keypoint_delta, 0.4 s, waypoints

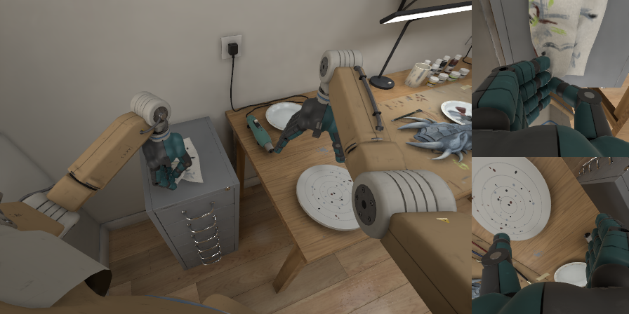R 238 514 489, 0 100 0, -91 0 42, 156, tips 0 -96 181, 43 93 184, 14 93 184, -14 93 184, -43 93 184. L -212 604 450, -1 100 0, 93 1 37, 0, tips 0 8 176, 43 -11 183, 14 -11 183, -14 -11 183, -43 -11 183. Camera 678, 0 76 66, 100 0 0

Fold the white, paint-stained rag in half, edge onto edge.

R500500500500500500500500500 L510488504t500487494i500508497m500508497r500508497l500508497
